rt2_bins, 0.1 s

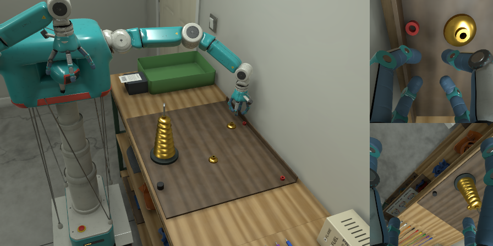R 350 51 453, 0 0 -100, 0 100 0, 126, tips 0 -73 123, 72 0 123, 0 72 123, -72 0 123. L 260 786 73, 0 0 -100, 72 -69 0, 36, tips 0 25 123, 24 0 123, 0 -24 123, -24 0 123. Base. Camera 1441 53 998, -75 29 -60, 34 94 3

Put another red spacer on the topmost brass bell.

0 129 128 128 128 128 128 0 128 128 128 128 128 128 128 128 128 128 128 128 128 128 128 128 128 128 183 128 128 128 128 128 128 128 128 128 128 128 128 150 128 128
